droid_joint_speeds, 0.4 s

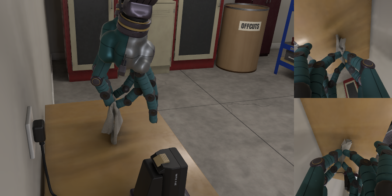R joints -39 70 -31 73 35 45 138, 770 226 997, 4 28 -96, -72 -65 -22, 0, tips 0 -17 233, 37 129 230, 0 11 236, -37 129 230. L joints 35 41 30 110 -73 32 -108, 723 296 1000, 28 -7 -96, 86 45 23, 1, tips 0 14 233, 37 -128 231, 0 -15 235, -37 -128 231. Torso joints 229. Camera 271 975 1389, 41 -81 -42, -88 -46 4

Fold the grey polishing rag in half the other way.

[0.00, 0.00, 0.00, 0.00, 0.00, 0.00, 0.00, 1.00, 0.000, 0.000, 0.000, 0.000, 0.000, 0.000, 0.000, 0.000, 0.000, 0.000, 0.000, 0.000, 0.00, 0.00, 0.00, 0.00, 0.00, 0.00, 0.00, 1.00, 0.000, 0.000, 0.000, 0.000, 0.000, 0.000, 0.000, 0.000, 0.000, 0.000, 0.000, 0.000, 0.000]
